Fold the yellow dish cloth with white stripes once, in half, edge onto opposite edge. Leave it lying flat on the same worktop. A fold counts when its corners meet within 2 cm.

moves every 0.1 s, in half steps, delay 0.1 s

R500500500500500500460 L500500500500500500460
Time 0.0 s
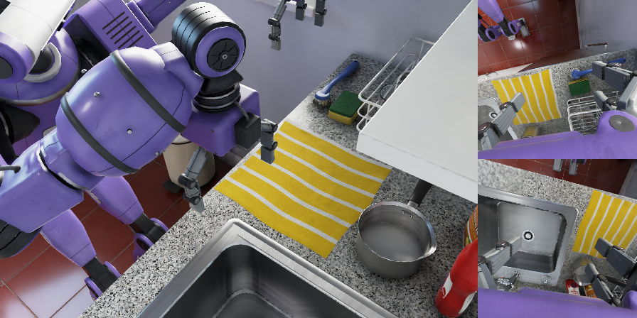C546 R486627361501600500563499578128e415602331 L521633477501600501562499578128e476609537

R498506516500510500460e498490501 L498508493500510500460
R498518541500528500460e497478505 L494518482500528500460
R495528567500544500460e493462511 L489530470500544500500
R495534585500558500460e497458518 L487540462500558500500
R494538596500566500460e507470522 L484544459500564500460
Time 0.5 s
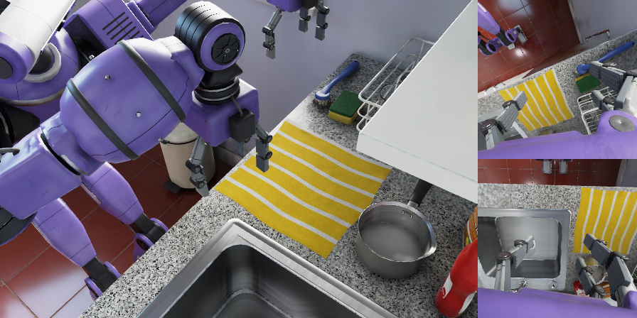C546 R485632374501600499584500554088e415595333 L520639471501600501584499555107e477609536

R493540599502566499462e520486526 L484546459500566500460
R494544597502566499500e526496527 L485550461498566500464
R492548595502566500500e529496532 L486554465498566501500
R493556591502566500500 L489558472500566502500
R495564585502568500500 L491560477500566500500
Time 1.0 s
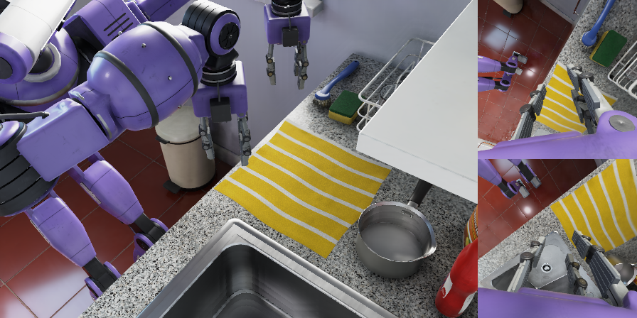C546 R483644397500600499600500500050e420593340 L516652462501600501600499501050e478608535

R495574575502568499500 L494562482498566500500
R494582564500566498500e531530522 L495562486498566500500
R496582548500560500500 L496558491498560500500
R498580532502550500500 L497554495498550500500
R501568519502532499500 L500544498500532500500
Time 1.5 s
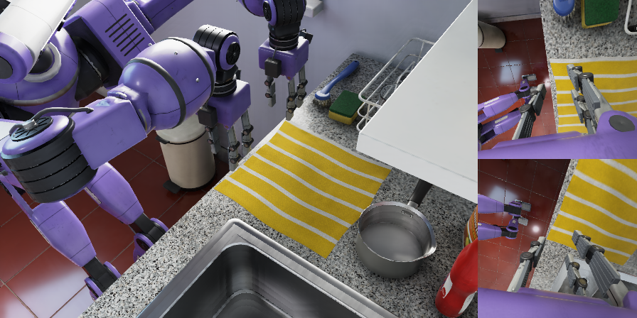C546 R481665414500600498583499444050e429598348 L515668457501600500583499444050e479609534

R500554508 L500532498
R500532500 L500518498
hold
R500502500
L500500500
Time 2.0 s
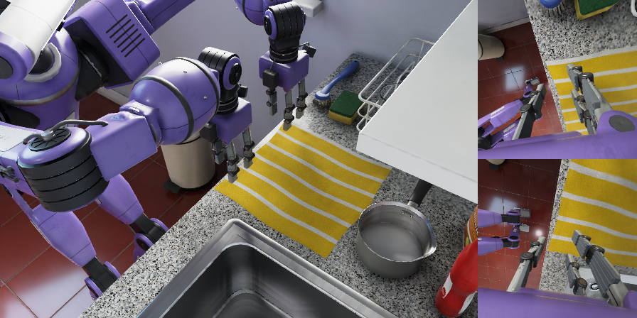C546 R481675415500600499577499436050e432604349 L515675457501600500577500437050e480609533

hold
R502508499 L502510499
R505522495 L509522498
R507534496 L511532499
R505538497500502500500 L506536500498500500500
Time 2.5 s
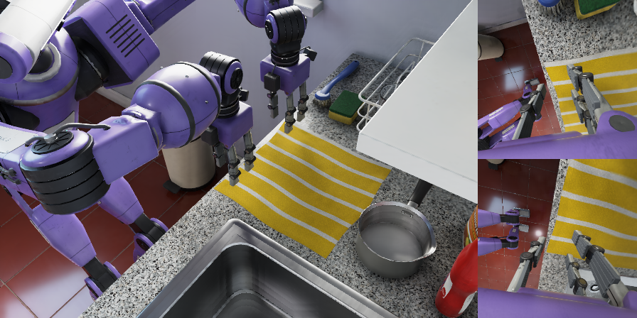C546 R482679415500600499577499436050e432606349 L516679456501600500577500437050e480609532

R502534499 L502534500
R500528500500500500490 L500526500499502498490
R500522500 L500522500
R500522500500500500480 L500522500500500500480
R500516500 L500516500
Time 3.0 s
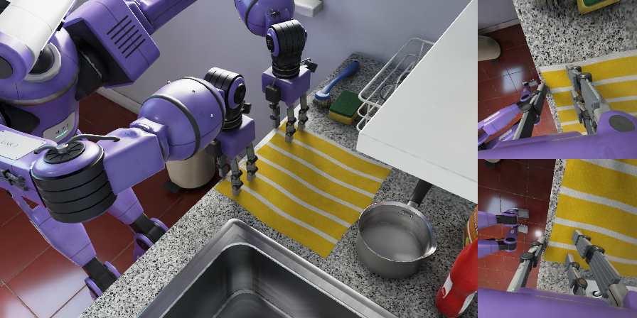C546 R483686415500600499577499436048e433610349 L517686456502600499577498436034e481609532

R498512501500500500472 L497512503501500502490
L497510505501500502490
R498510501501500502490 L497510505501500502490
R497510503 L499510506501500502490
R497510503502500500493 L499510506501498502493
